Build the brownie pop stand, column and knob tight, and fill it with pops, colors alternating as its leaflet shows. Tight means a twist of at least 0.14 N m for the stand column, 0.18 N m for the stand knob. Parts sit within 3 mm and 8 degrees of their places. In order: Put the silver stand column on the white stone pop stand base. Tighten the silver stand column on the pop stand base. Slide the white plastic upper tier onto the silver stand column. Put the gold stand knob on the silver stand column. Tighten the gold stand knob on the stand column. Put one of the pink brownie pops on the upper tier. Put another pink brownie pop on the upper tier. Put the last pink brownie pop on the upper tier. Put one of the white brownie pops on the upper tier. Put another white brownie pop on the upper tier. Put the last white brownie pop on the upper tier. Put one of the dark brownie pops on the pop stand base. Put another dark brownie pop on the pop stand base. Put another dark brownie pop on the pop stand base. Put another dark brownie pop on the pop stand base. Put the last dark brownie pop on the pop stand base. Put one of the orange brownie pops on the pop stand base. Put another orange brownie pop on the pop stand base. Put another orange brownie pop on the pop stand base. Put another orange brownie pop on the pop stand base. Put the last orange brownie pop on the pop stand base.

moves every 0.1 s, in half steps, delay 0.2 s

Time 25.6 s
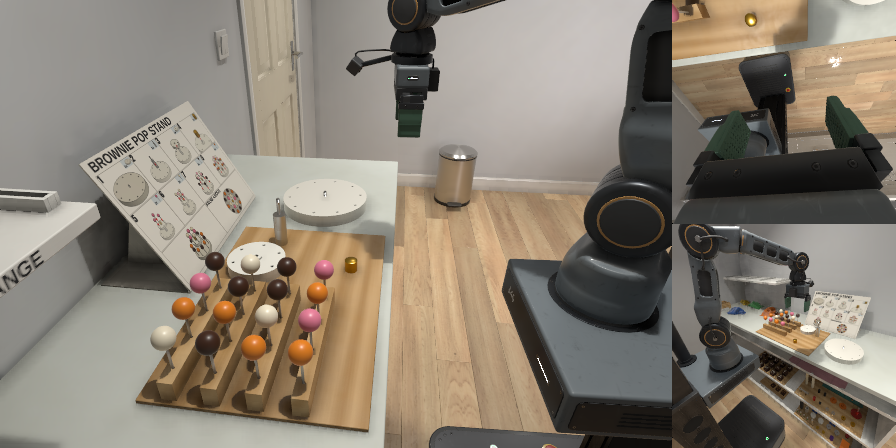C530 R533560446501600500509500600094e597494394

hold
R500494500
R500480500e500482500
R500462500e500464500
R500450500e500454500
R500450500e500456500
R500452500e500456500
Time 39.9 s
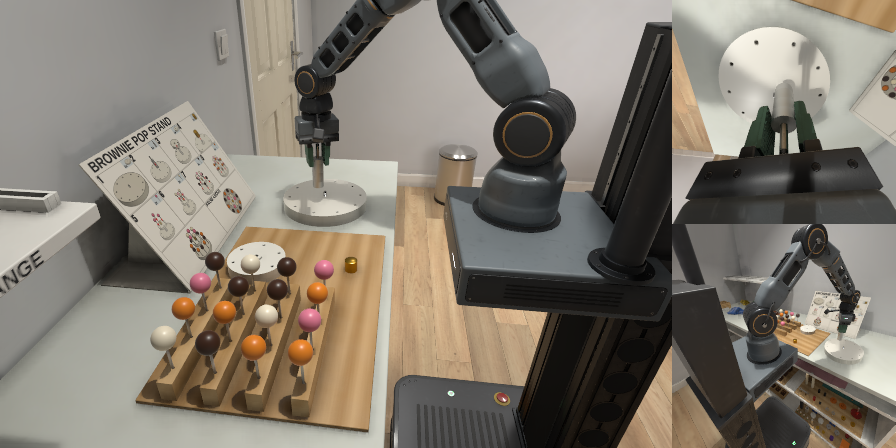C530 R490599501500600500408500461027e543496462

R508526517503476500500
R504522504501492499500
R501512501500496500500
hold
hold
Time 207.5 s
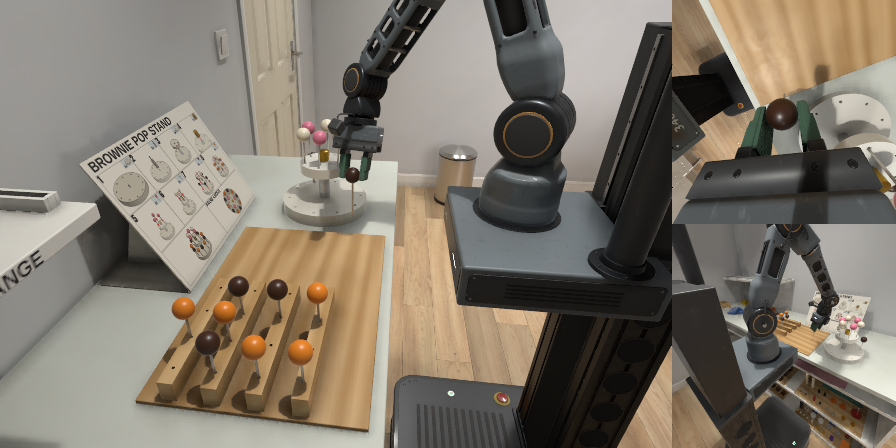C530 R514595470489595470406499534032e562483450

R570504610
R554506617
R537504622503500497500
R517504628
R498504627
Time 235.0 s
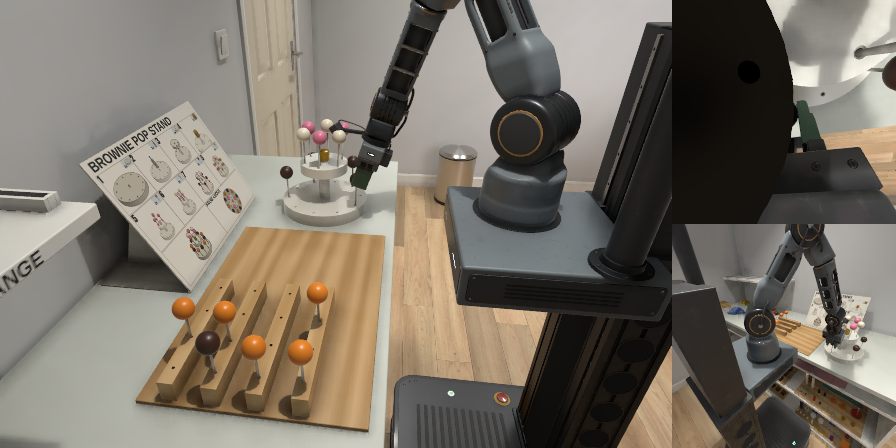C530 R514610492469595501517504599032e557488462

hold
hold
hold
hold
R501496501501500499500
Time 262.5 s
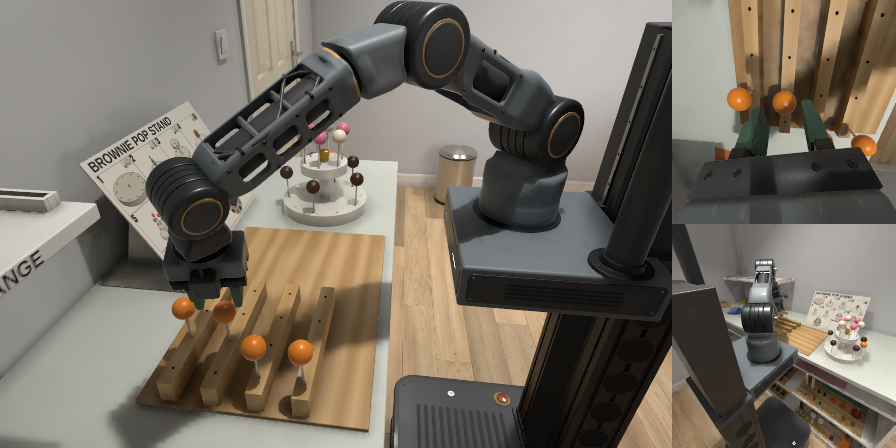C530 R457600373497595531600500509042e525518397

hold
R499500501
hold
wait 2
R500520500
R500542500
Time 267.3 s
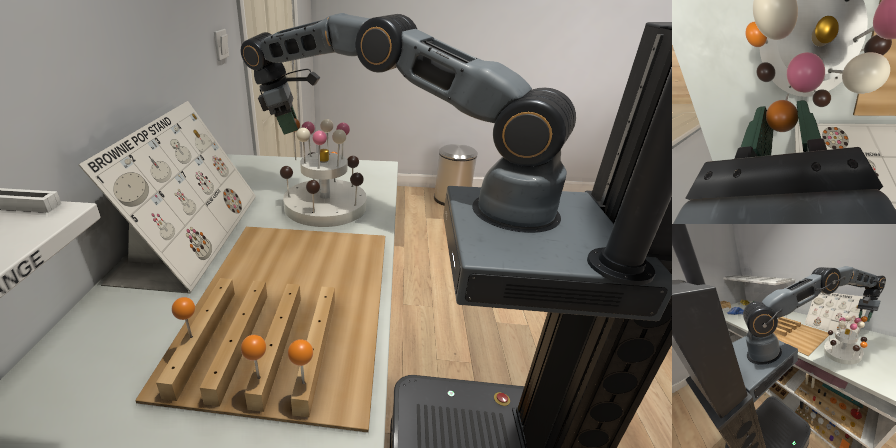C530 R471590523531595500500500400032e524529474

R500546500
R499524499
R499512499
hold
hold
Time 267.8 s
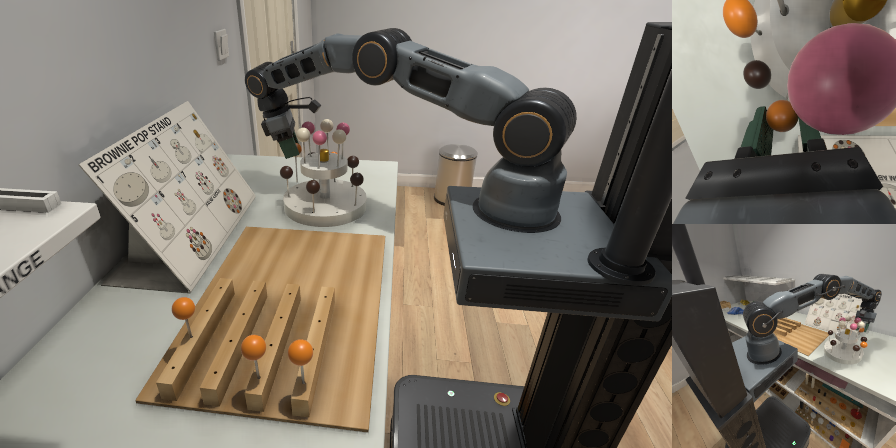C530 R471602523531595500500500400032e523533475

R500500500
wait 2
R500500497
R502502493503500500500
R502504490
R502504490503500500500
R500506492504500499500
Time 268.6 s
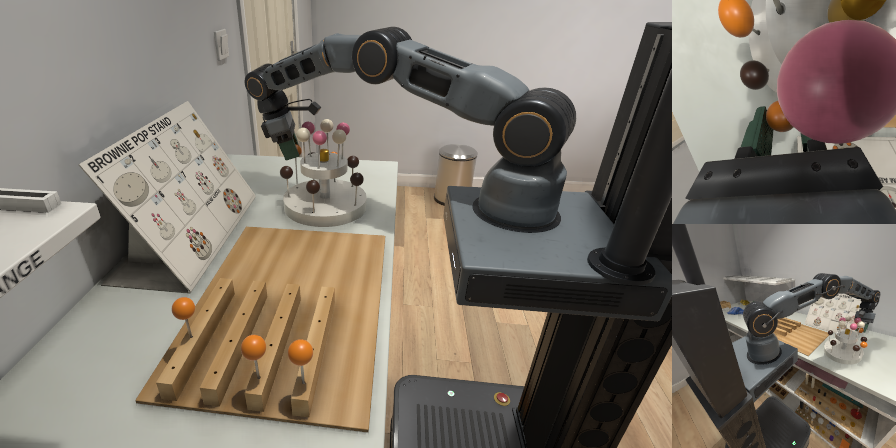C530 R471603522531595501500501400032e523532474

R499506493
R500508494
R500510497
R500512500
R500512500
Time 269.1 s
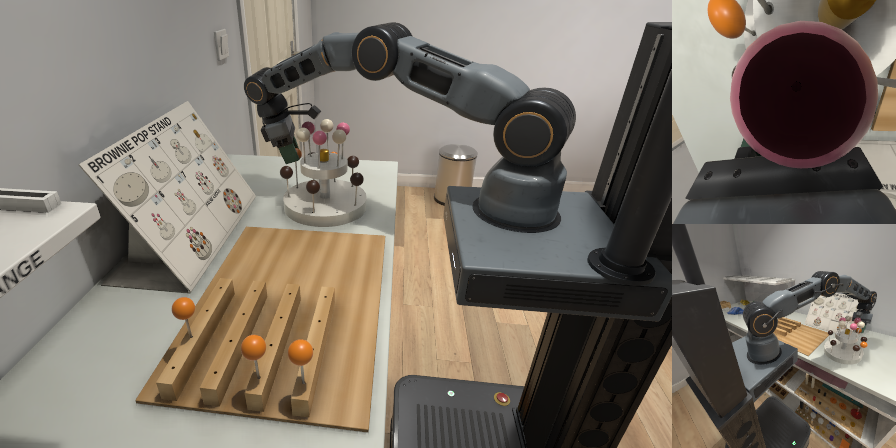C530 R471605520531595503500503400032e522531473

R500512500
R500512500
R499512499
R499510499501500499500
R497510500
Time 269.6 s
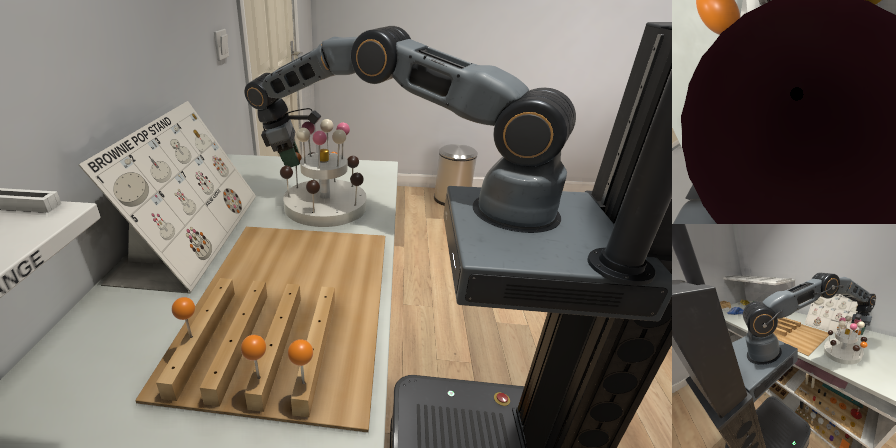C530 R471608520531595503500503400032e522533473

R497510500500500497500
R497512500
R499510499
hold
hold
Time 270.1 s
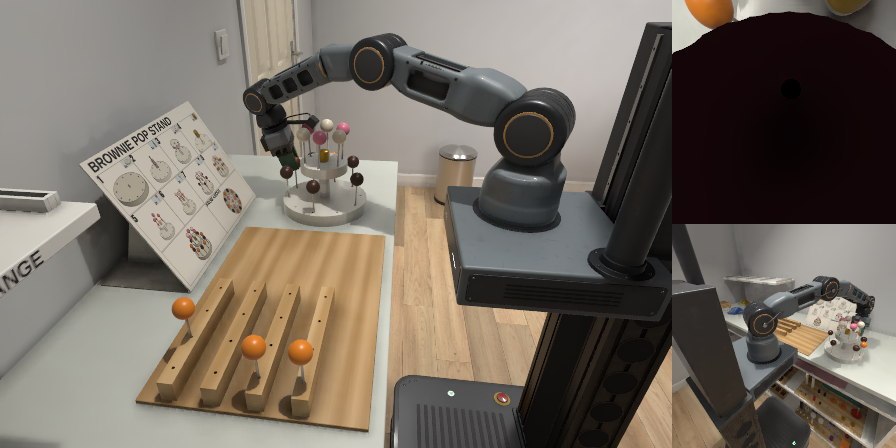C530 R471611520533594504500504400032e521536473

R500500500500500500514
R500500500500500500510
hold
hold
hold
hold
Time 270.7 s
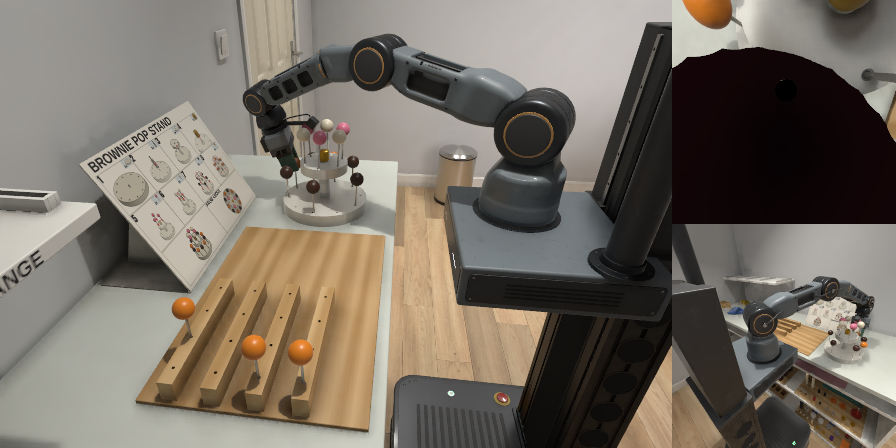C530 R471611520533594504500504400046e521536473

R500498500
R500490500496500501500
R499478499492500500500
R500466500
R500456497
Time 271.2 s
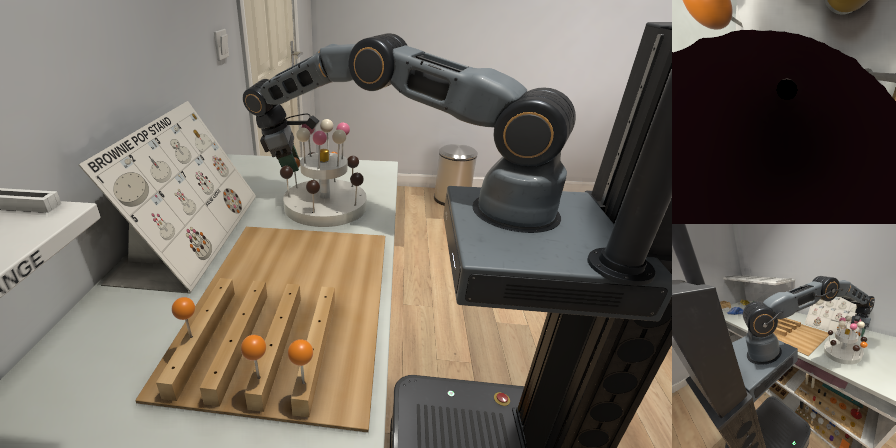C530 R471609520532595502500502400042e521536474

R499438490500496500500
R498426477500490500500
R488436442500472500500
R481458405500454500500
R477480381500444500500
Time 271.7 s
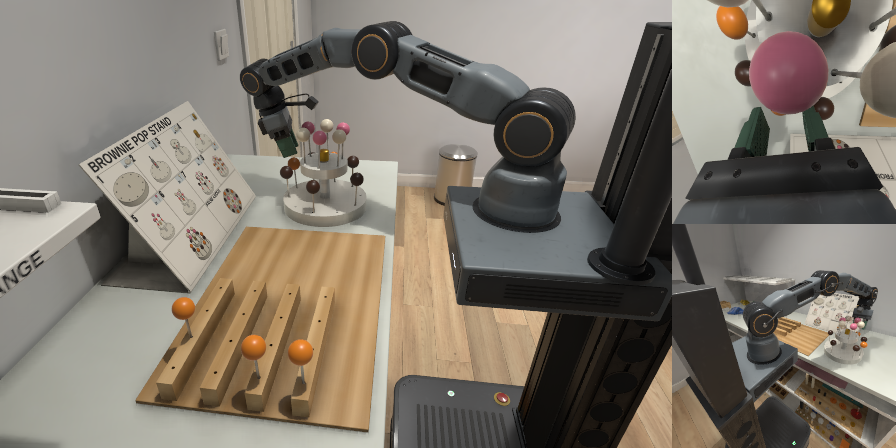C530 R470595517533595502506500400042e523524469

R477494375500442500500
R475500374500440500500
R475502374500440500500
R474500372500440500500
R475502374497440500500
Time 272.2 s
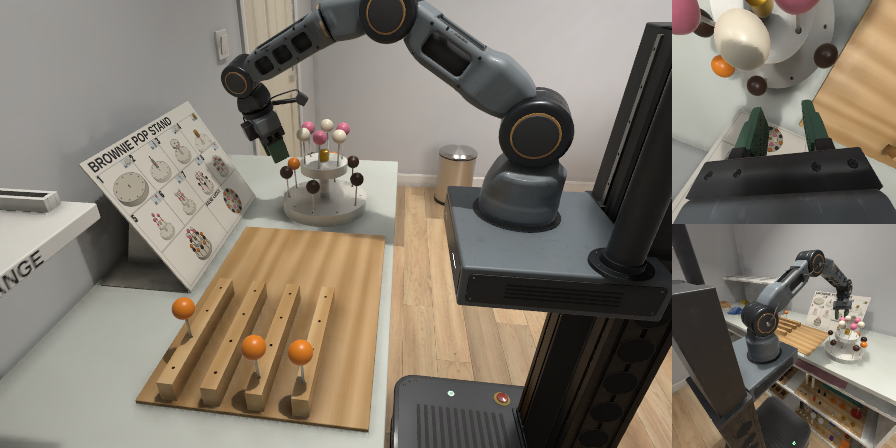C530 R464591486527595518554500416042e524509450

R474502372497440500500
R474502372500440500500
R474500372500440500500
R473500371499440501500
R474502372497440500500
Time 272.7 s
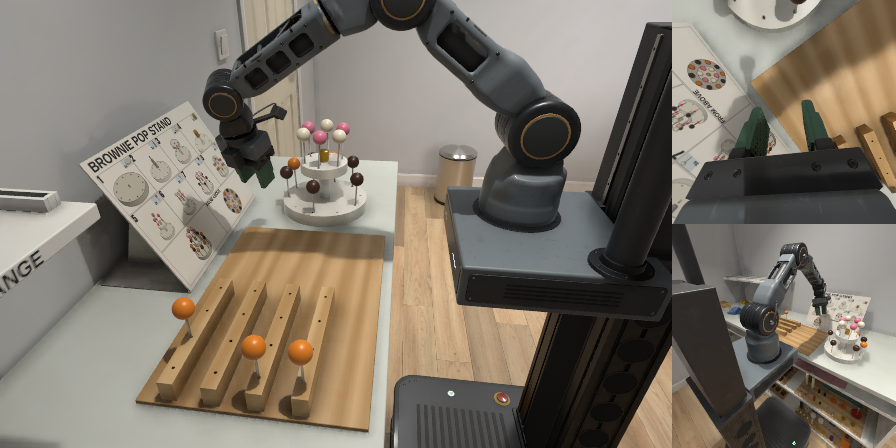C530 R457592452514595529590500457042e525504433

R473502371499440499500
R473502371500440500500
R473502371499440501500
R473500371499440501500
R474502369499440501500
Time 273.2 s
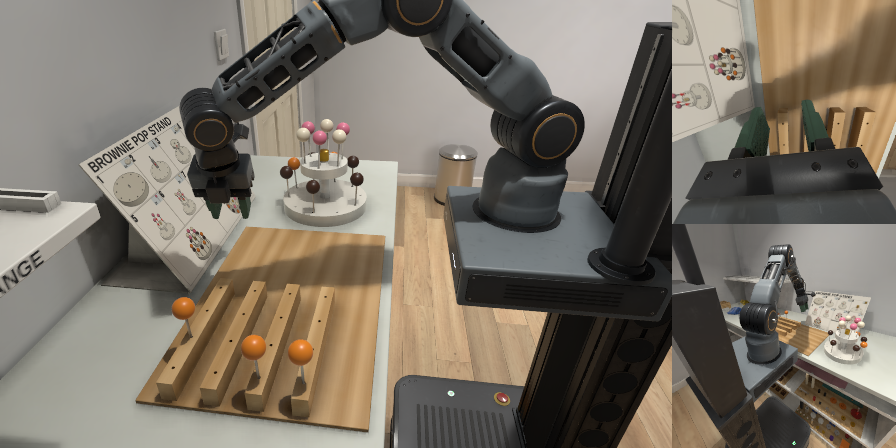C530 R450592419497595532599500510042e525506417

R474502369499440501500
R475504374499442499500
R478512391499450499500
R483524413499460501500
R488530450499476501500
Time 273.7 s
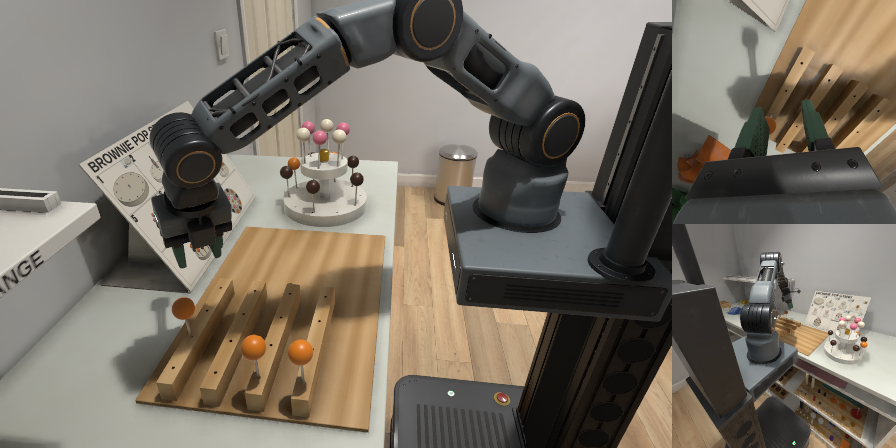C530 R444593385482595525580499559042e524514403

R495532480
R497524497
R499514501500500500500
hold
R500502503
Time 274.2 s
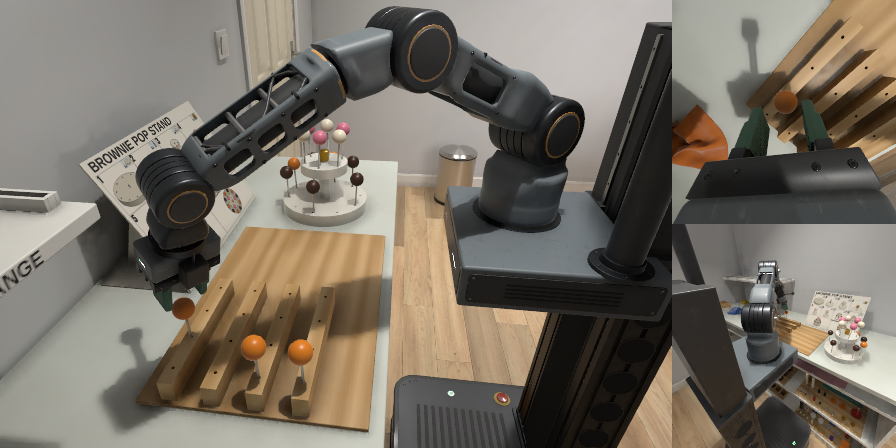C530 R442600376478595522571500571042e523520400

hold
hold
hold
R501520501
R503542500
R503552500
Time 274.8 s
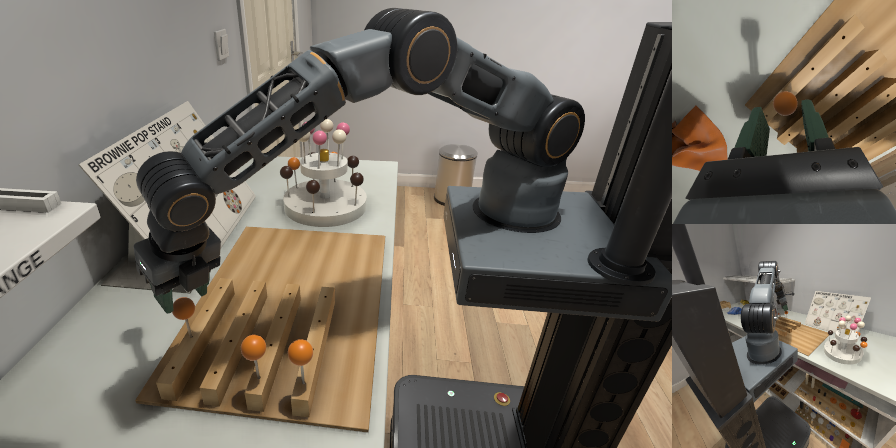C530 R441600376478595522571500571042e522520400

R500544500500500500488
R501526501
hold
R500500500
hold
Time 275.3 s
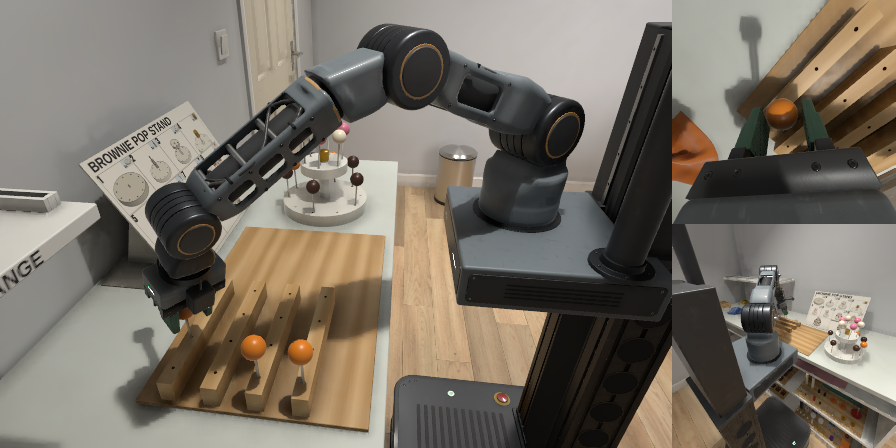C530 R442610376478595522571500571042e521524399

hold
R500500500499500501496
hold
hold
hold
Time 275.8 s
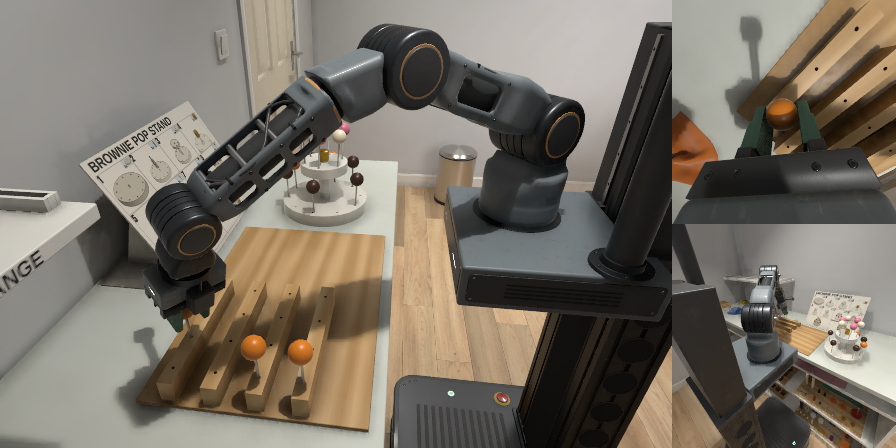C530 R442610376478595522571500571032e521524399

R500498500
R500484500
R500468500
R500450500
R501436501
R504414504500498500500
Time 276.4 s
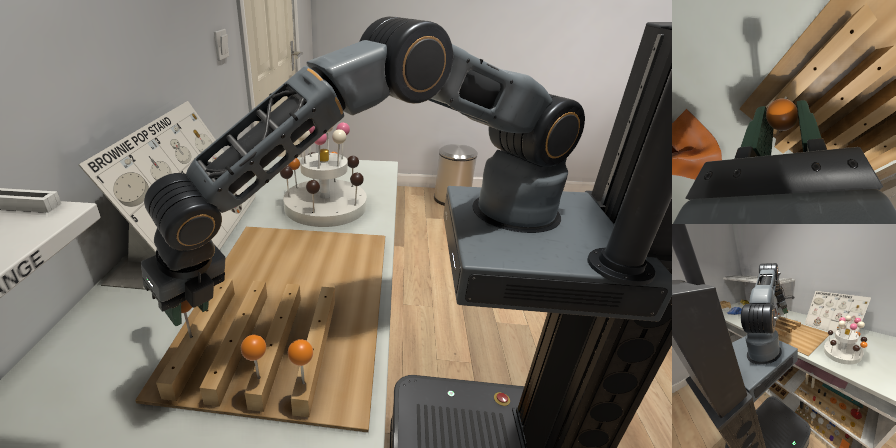C530 R442604376478595522571500571032e522521400

R511398514
R528396537501496499500
R546410562501494499500
R562440585500490500500
R573468599500488500500
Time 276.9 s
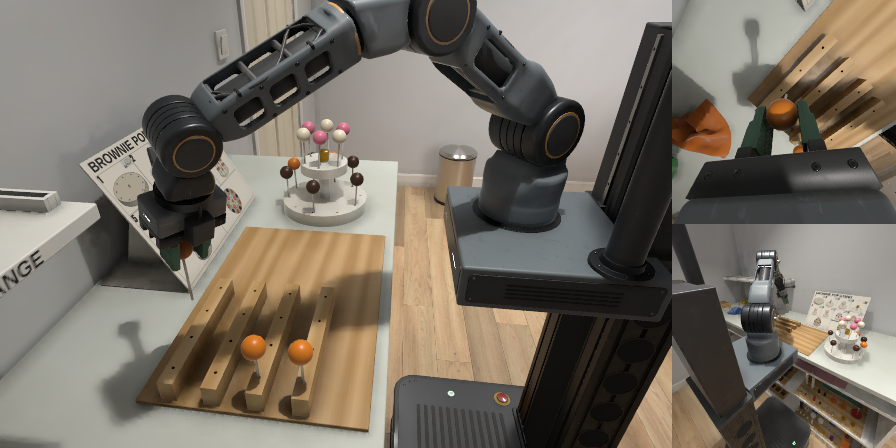C530 R447580383477595521568500573032e531504406

R579486605501488499500
R580492606501490499500
R580494606501490499500
R580494606501488499500
R579494605501488499500
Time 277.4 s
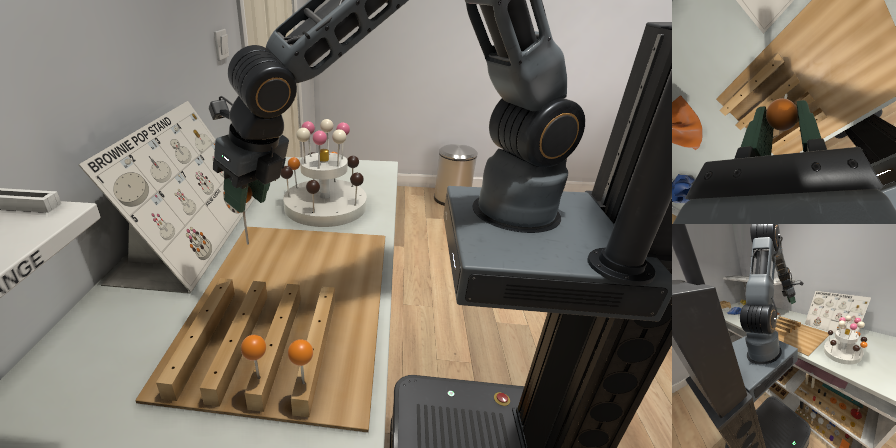C530 R467575409475595518560501580032e550486421

R579494605501488499500
R580494606500488500500
R580494606500488500500
R580494606501488499500
R577494606501488499500
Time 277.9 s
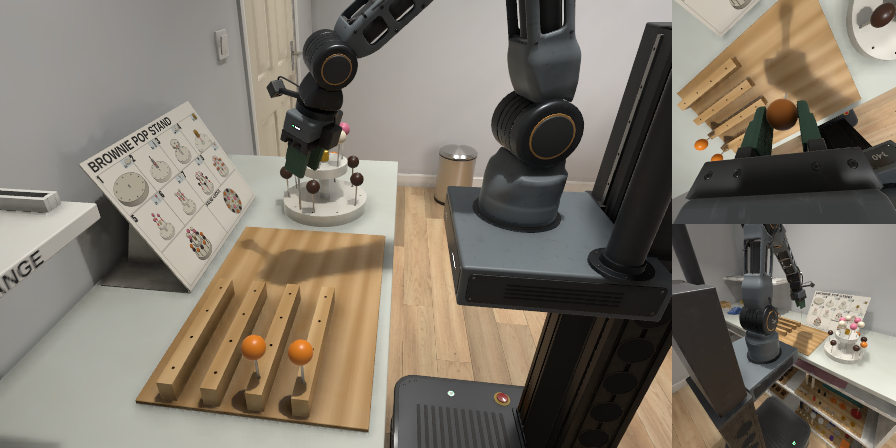C530 R488574436473595515551501586032e572478431

R577494606501488499500
R579494608503488500500
R580494606503490500500
R580492606501490499500
R579492608503488497500
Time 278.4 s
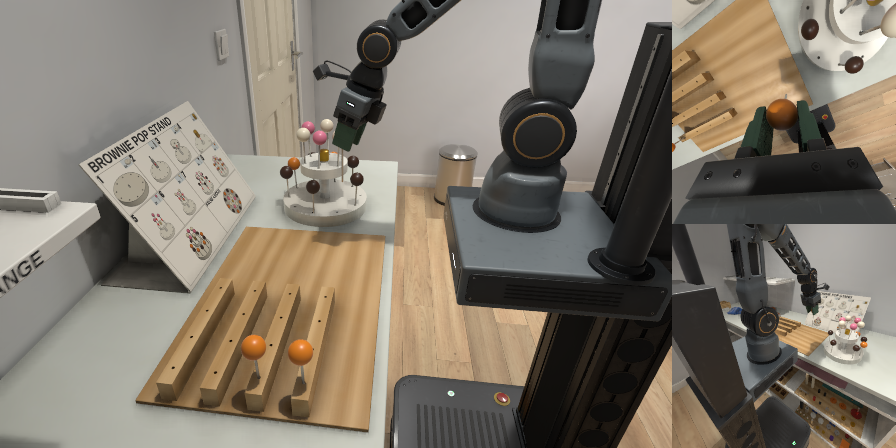C530 R508572463471595512541501591032e588477431

R573494610503488497500
R546494617501488499500
R513496620501486499500
R475514613501488499500
R454538594501490499500
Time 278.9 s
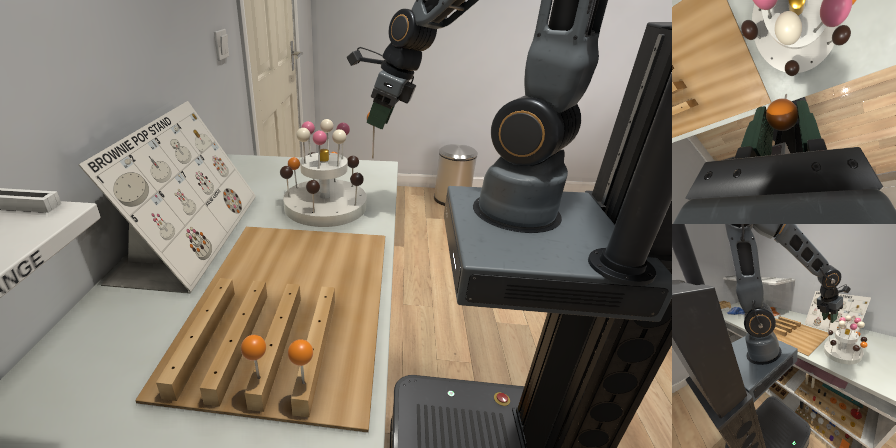C530 R522570492470595508530501595032e584477433

R462572559
R480596528
R494608508
R499604501
R500580500
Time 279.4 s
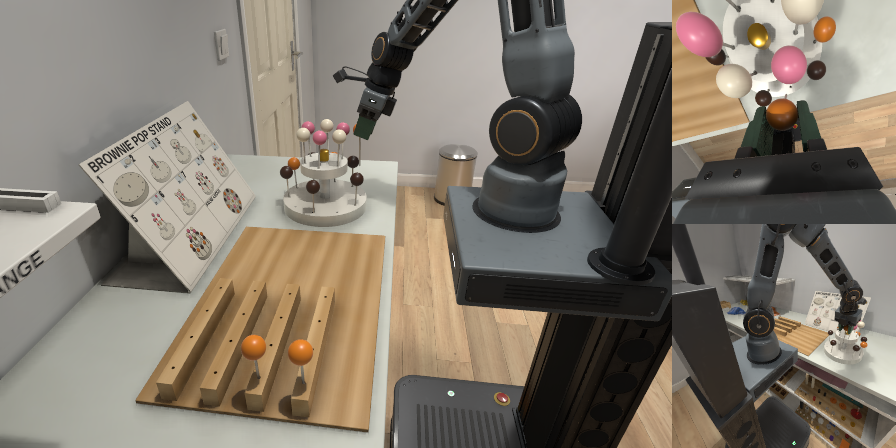C530 R516589505470595507526501597032e568482453

R500552500
R500528500
R500516500
hold
hold
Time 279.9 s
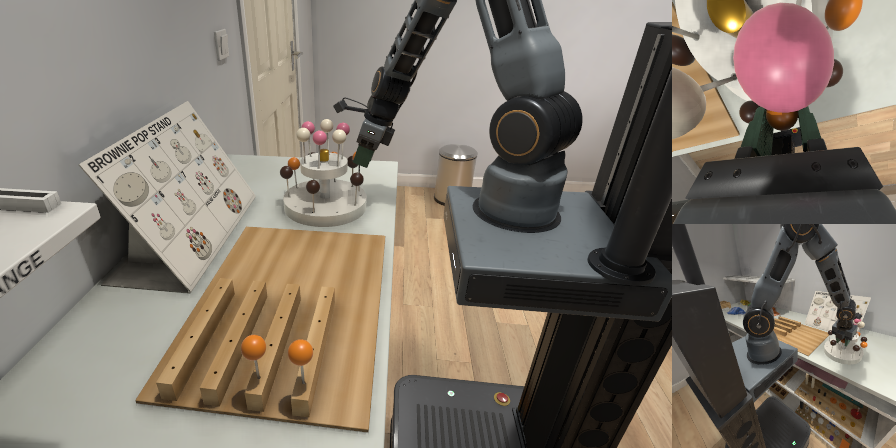C530 R516602505470595508526500597032e562486461

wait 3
R501500501
R504504504
R506506506
R506508506499500501500
R504508504
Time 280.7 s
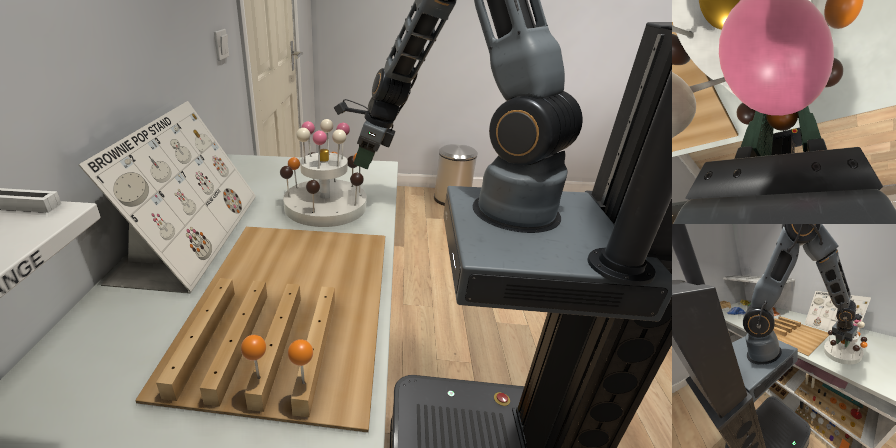C530 R516602506470595507526501597032e562487462

R503508503
R501510501
R501510501
R500512500
R500512500
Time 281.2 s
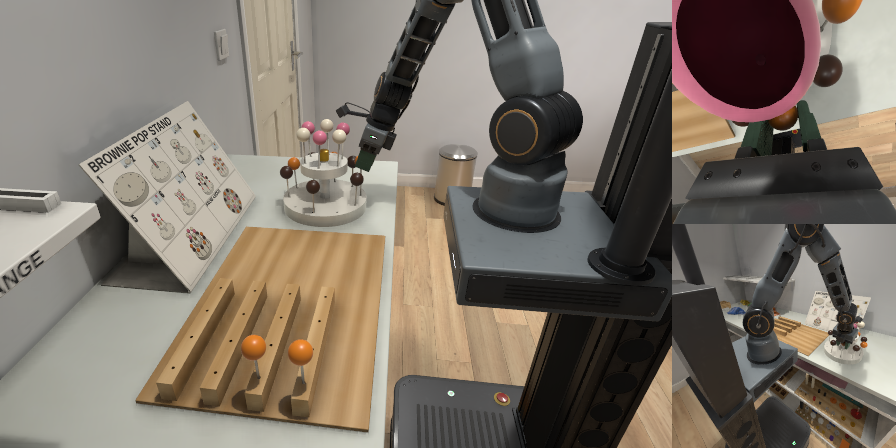C530 R517605506470595507526501597032e561488464

R500512500
R501510501
R501510501
R501512501499500501500
R503512503
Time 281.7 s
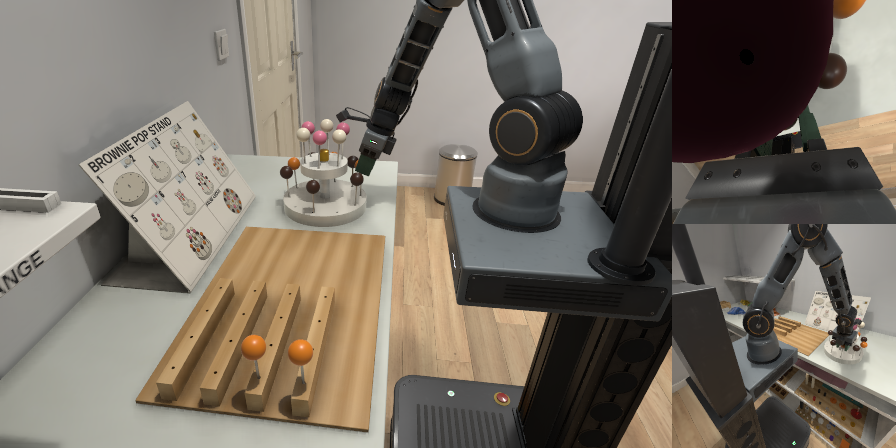C530 R517608506470595507526501597032e560489466

R503512503499500501500
R501510501
R501506501
hold
hold
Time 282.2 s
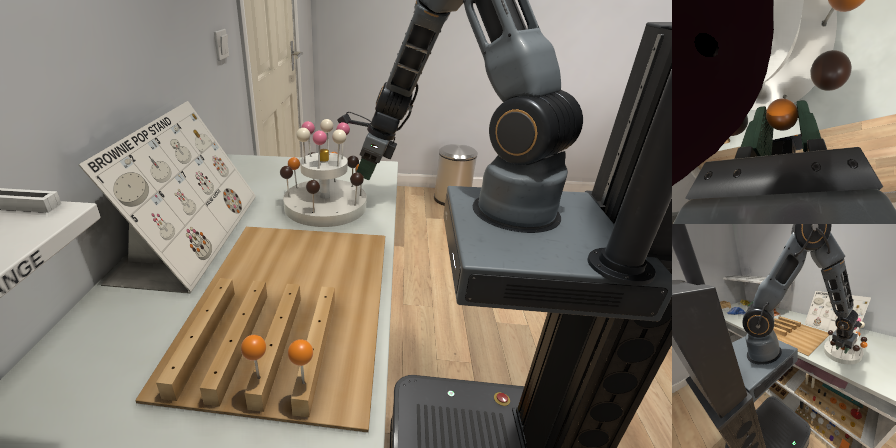C530 R517610507468595506526503597032e559491468

R501500501500500500514
R501500501500500500510
hold
hold
hold
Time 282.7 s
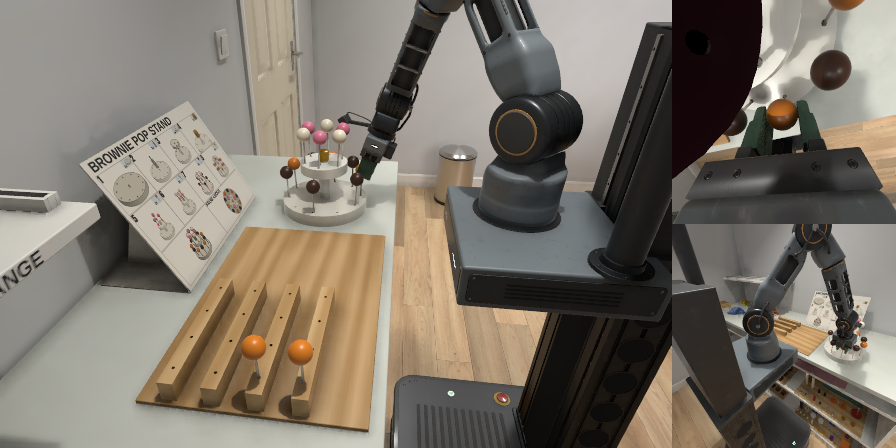C530 R518610507468595505526503597039e559491468

hold
R499498499
R500490500504500499500
R500478500506500497500
R500464500504500499500
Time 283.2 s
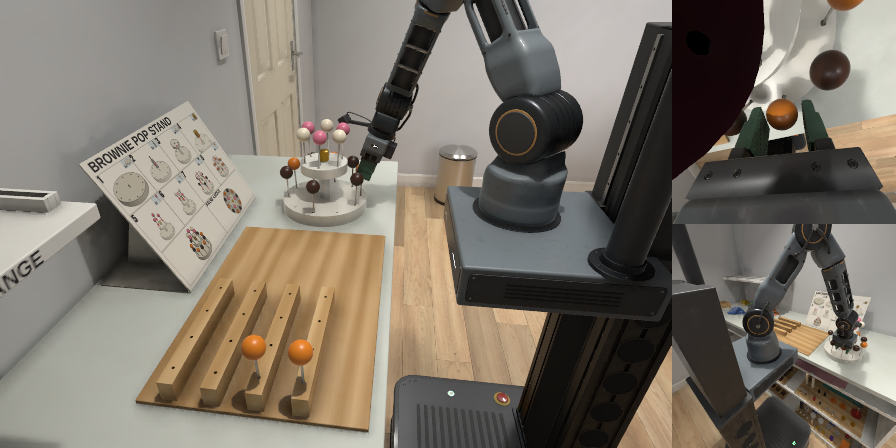C530 R518610507469595506526502597042e559490467

R500454500
R500436500
R500416500
R499396499
R497382497
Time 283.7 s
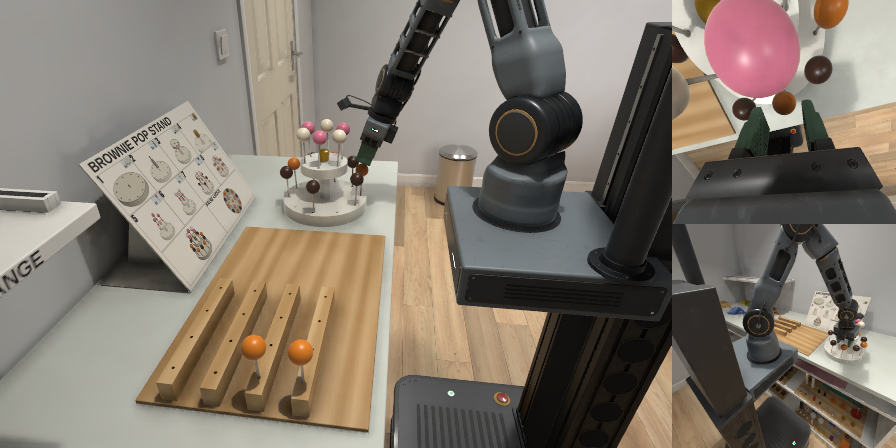C530 R518595507469595508526500597042e566484458

R496376487500504500500
R494386467499510501500
R486418433499520501500
R478456402499530499500
R472494385499536499500
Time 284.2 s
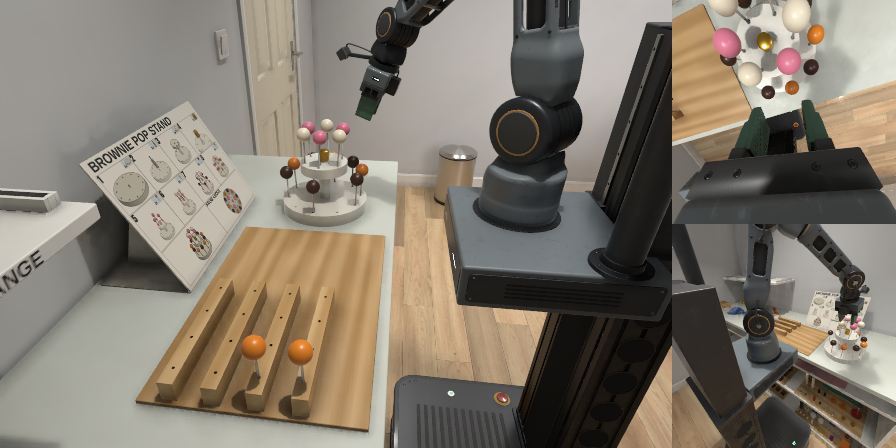C530 R516567500470595511533500594042e579477438

R473518379499536501500
R473530379499536501500
R474532378497536500500
R473534376496536501500
R474534378496536501500
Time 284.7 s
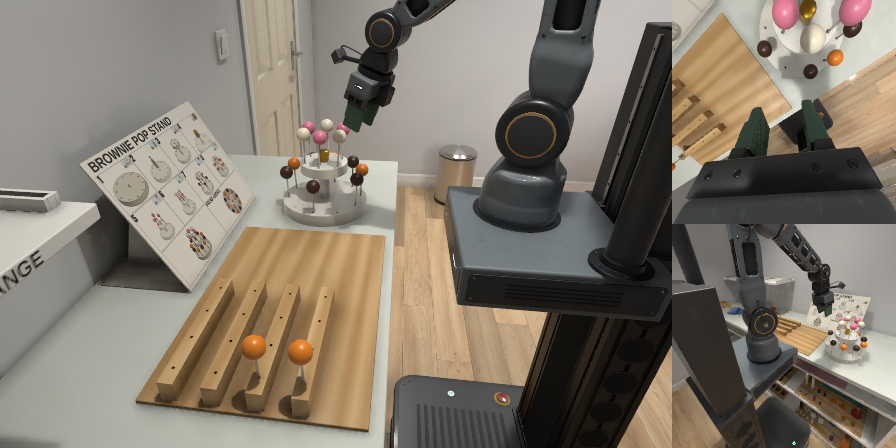C530 R510570470476595520562499578042e587477431

R475534376497538500500
R475534376497538500500
R474534375497536500500
R475534376497536500500
R475536376496536499500
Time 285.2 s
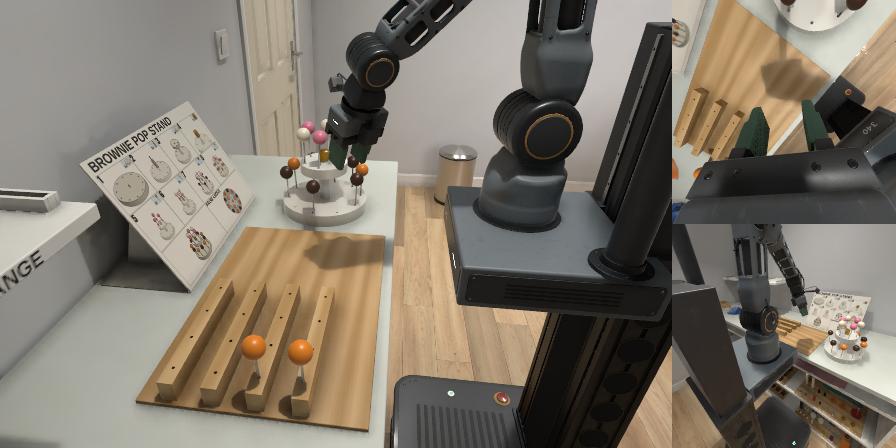C530 R503578439483595527584500554042e578477431

R477536375496536499500
R477534375497538500500
R477534375497538500500
R475534376497536497500
R475536376497536497500
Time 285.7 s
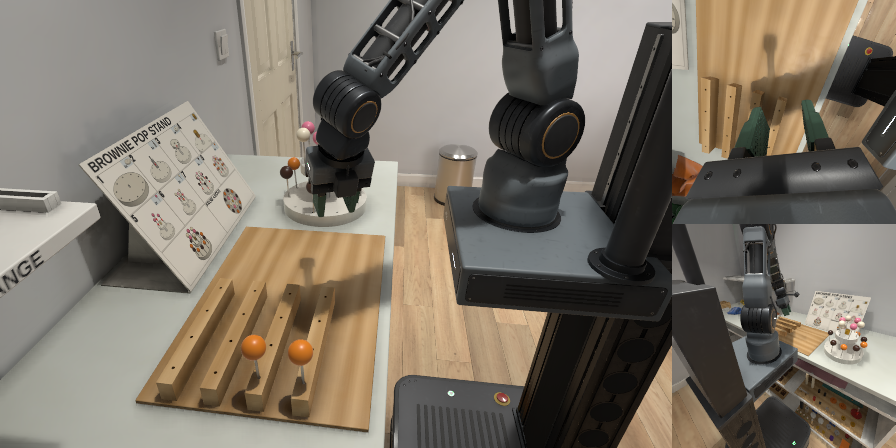C530 R497586408492595531597501523042e559483419

R477536375497536500500
R480534375497538500500
R478534377497538500500
R477534378499536499500
R478534385499534499500
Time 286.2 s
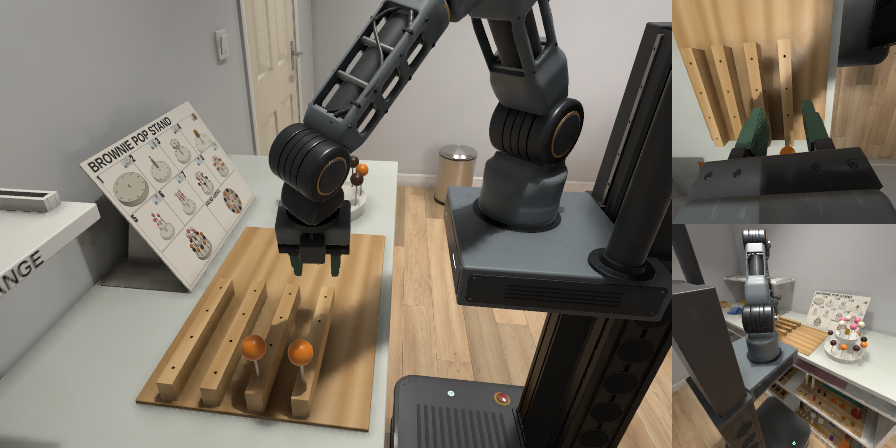C530 R490594376503595531599501490042e544496401

R483530399496530499500
R489522428496520499500
R494514456499512499500
R496510476500506500500
R499506487497504500500
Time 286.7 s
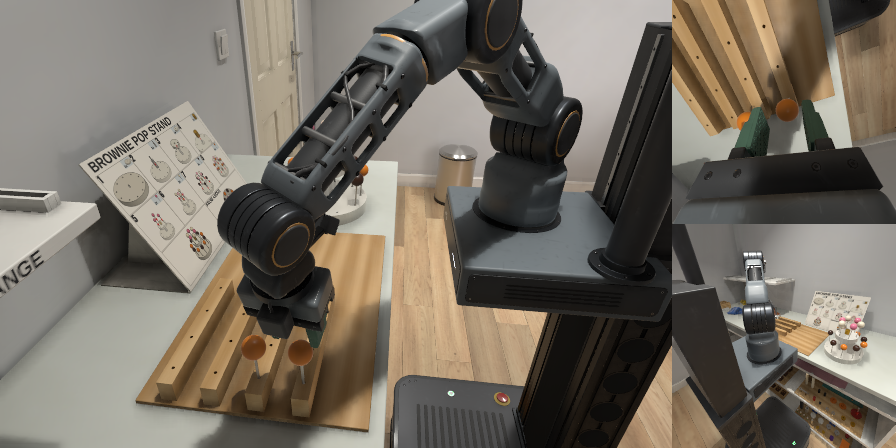C530 R486599355510595530595500468042e537510389

R500502494
hold
hold
hold
hold
R500522500
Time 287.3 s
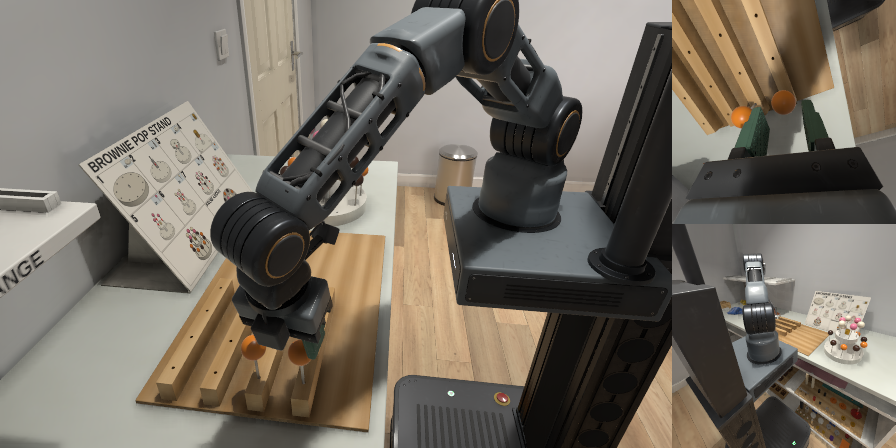C530 R486600353511595528594500466042e536512388

R499542501
R499550501
R499540499501500501487
R500524500
R500510500500500500500
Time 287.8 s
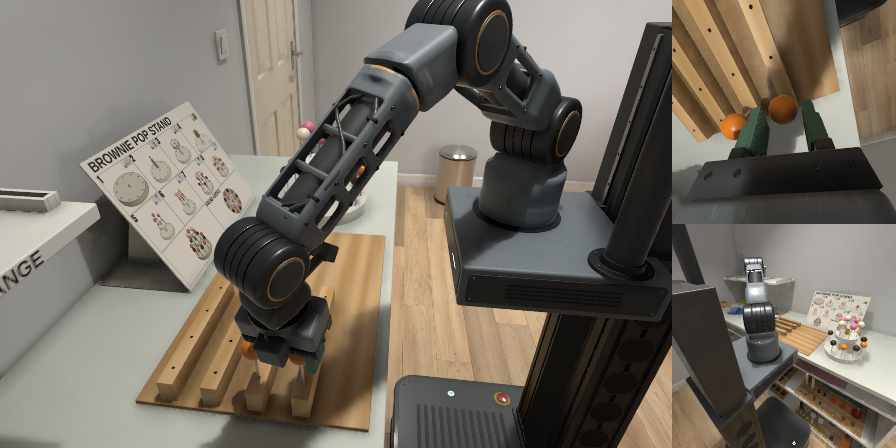C530 R486609353510595529594500466042e534516386

hold
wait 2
R500496500500500500496
R500484500
R500468500
R500452500
